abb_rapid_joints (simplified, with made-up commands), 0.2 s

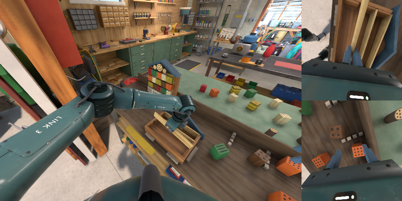R joints 72 102 -93 86 -73 63 -58, 308 -611 132, 17 13 -98, 60 -80 0, 64. L joints 85 -11 -105 70 -100 79 -52, 450 -112 112, 18 10 -98, 70 -71 5, 7. Torso joints 469. Base. Head 0 40. Camera 114 0 586, 77 0 -64, 0 -100 0
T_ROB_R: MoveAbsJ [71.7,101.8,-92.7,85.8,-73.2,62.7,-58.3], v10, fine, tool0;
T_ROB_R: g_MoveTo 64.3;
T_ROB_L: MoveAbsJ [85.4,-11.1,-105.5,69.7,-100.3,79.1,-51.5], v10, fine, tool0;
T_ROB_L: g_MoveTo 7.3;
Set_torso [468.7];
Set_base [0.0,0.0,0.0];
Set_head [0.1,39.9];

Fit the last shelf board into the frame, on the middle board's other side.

T_ROB_R: MoveAbsJ [70.6,101.3,-95.2,80.8,-69.8,60.8,-64.1], v200, fine, tool0;
T_ROB_L: MoveAbsJ [85.3,-11.1,-105.5,69.6,-100.3,79.1,-51.6], v10, fine, tool0;
T_ROB_L: g_MoveTo 0.4;
